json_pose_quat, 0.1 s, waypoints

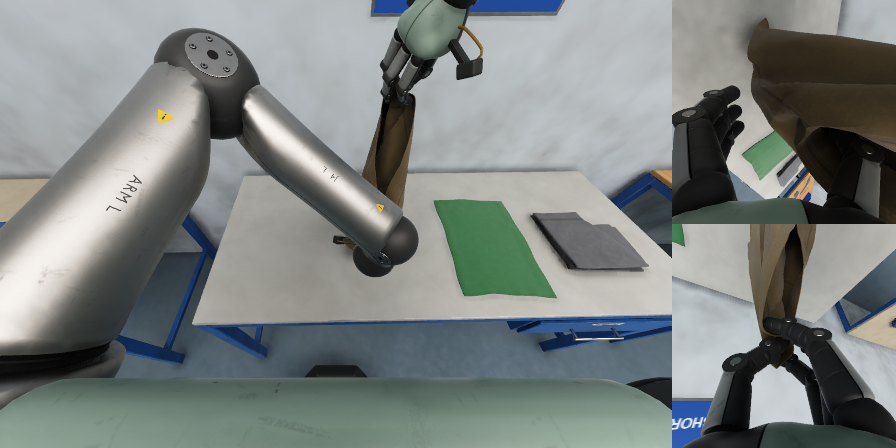R 569 -111 1405, 36 22 -91, -52 85 0, 0, tips 0 -2 142, 23 -13 140, 0 11 150, -23 -12 140. L 481 -110 1060, 65 -17 -74, 72 -19 67, 98, tips 0 59 145, 23 -57 147, 0 -57 147, -23 -57 147. Base. Head 0 52. Camera 131 -2 1578, 61 0 -79, 0 -100 0
{"right": {"position": [0.569, -0.111, 1.405], "rotation": [0.209, -0.266, 0.939, 0.058], "gripper": 0.000, "thumb": [0.000, -0.002, 0.142], "index": [0.023, -0.013, 0.140], "middle": [0.000, 0.011, 0.150], "ring": [-0.023, -0.012, 0.140]}, "left": {"position": [0.481, -0.110, 1.060], "rotation": [0.285, 0.741, 0.567, 0.219], "gripper": 0.098, "thumb": [0.000, 0.059, 0.145], "index": [0.023, -0.057, 0.147], "middle": [0.000, -0.057, 0.147], "ring": [-0.023, -0.057, 0.147]}, "base": [0.000, 0.000, 0.000], "head": [0.000, 0.906]}

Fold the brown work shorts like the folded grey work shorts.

{"right": {"rotation": [0.210, -0.267, 0.939, 0.059], "thumb": [0.000, 0.018, 0.128], "index": [0.023, -0.014, 0.139], "middle": [0.000, -0.015, 0.137], "ring": [-0.023, -0.014, 0.139]}, "left": {"position": [0.481, -0.110, 1.061], "rotation": [0.286, 0.741, 0.568, 0.216], "gripper": 0.099, "thumb": [0.000, 0.058, 0.145], "index": [0.023, -0.056, 0.147], "middle": [0.000, -0.058, 0.147]}, "head": [0.002, 0.905]}
